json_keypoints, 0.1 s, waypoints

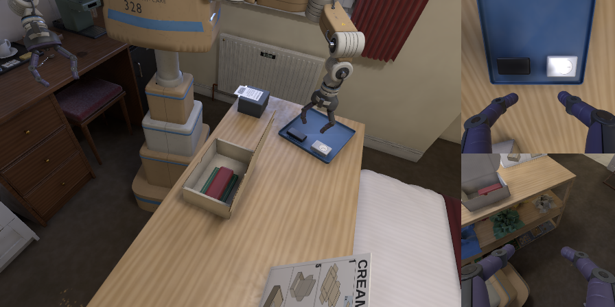R 406 -188 270, 49 50 -71, 68 -73 -4, 67, tips 0 -42 146, 0 41 146. L 240 646 121, 0 -2 -100, 50 87 -1, 57, tips 0 37 146, 0 -37 147. Base. Camera 1022 420 736, -68 -6 -73, -17 98 7
{"right": {"points": [346.9, -248.7, 355.5, 376.1, -156.7, 272.0, 435.5, -220.0, 268.3], "thumb": [0.0, -42.1, 145.8], "index": [0.0, 41.4, 146.5]}, "left": {"points": [240.3, 648.0, 240.9, 259.5, 679.3, 120.4, 221.0, 612.8, 121.5], "thumb": [0.0, 36.7, 145.7], "index": [0.0, -36.8, 146.8]}, "base": [0.0, 0.0, 0.000]}

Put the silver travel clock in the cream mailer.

{"right": {"points": [347.2, -248.4, 355.6, 376.5, -156.7, 272.0, 435.4, -220.0, 268.0], "thumb": [0.0, -41.0, 146.0], "index": [0.0, 40.9, 146.5]}, "left": {"points": [241.0, 692.3, 235.6, 260.7, 725.5, 115.7, 221.9, 659.2, 115.6], "thumb": [0.0, 36.0, 145.7], "index": [0.0, -36.4, 146.8]}, "base": [-0.2, 0.2, -0.001]}
